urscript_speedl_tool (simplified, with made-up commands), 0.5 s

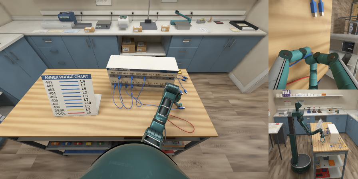R 321 625 424, 72 68 13, 63 -57 -53, 20, tips 0 -16 152, -9 -5 134, -25 14 152. Base. Head 0 50. Camera 688, 0 77 64, 100 0 0

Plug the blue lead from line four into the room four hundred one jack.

speedl(in_tool([-0.048, 0.011, 0.035, -0.20, -0.19, 0.37]), a=5)
rq_move(220)
set_thumb([0.000, 0.000, 0.000])
set_index([0.000, 0.000, 0.000])
set_middle([0.000, 0.000, 0.000])
set_base([0.000, 0.000, 0.000])
set_head([0.00, 0.00])
